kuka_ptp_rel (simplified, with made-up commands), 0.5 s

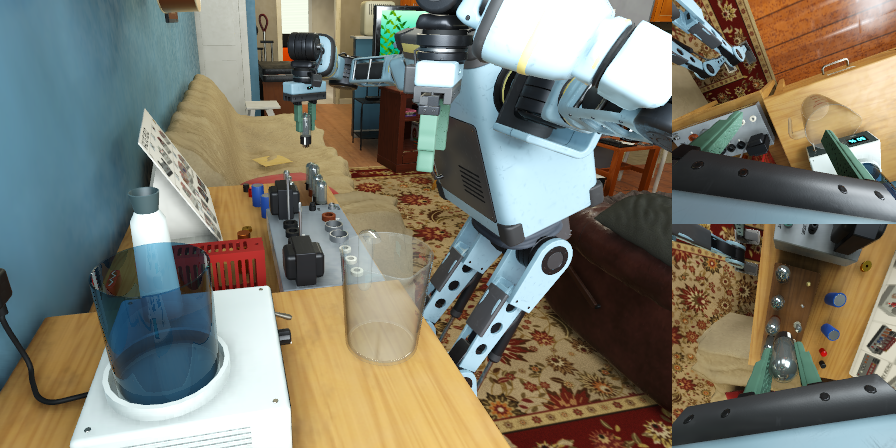R joints 87 69 -51 130 -87 107 -54, 367 -322 227, 0 0 -100, 92 38 0, 29. L joints 130 79 -78 128 -68 111 -162, 327 364 331, 0 0 -100, 57 82 0, 110. Torso joints 449. Base. Camera 625 936 496, -25 -88 -40, -96 26 1

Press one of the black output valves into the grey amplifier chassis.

R: PTP_REL {A1 20.70, A2 -21.95, A3 -22.27, A4 -7.22, A5 2.43, A6 -5.45, A7 -15.28}
R: GRIP(23.6)
L: PTP_REL {A1 -0.04, A2 -0.05, A3 -0.02, A4 0.01, A5 -0.02, A6 -0.03, A7 0.05}
